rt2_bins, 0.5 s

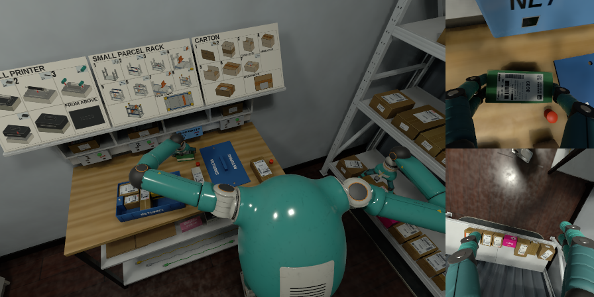R 199 -520 71, 0 0 -100, 87 50 0, 126, tips 0 -75 146, 12 74 147, -12 74 147. L 562 416 51, 45 -3 -89, -2 -100 3, 95, tips 0 57 145, 12 -55 147, -12 -55 147. Base. Camera -365 265 1084, 67 -5 -74, -11 -99 -3

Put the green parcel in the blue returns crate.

0 128 128 128 128 128 128 0 128 128 128 128 128 128 128 128 128 114 133 158 128 128 142 93 128 128 128 128 128 128 128 128 128 128 128 128
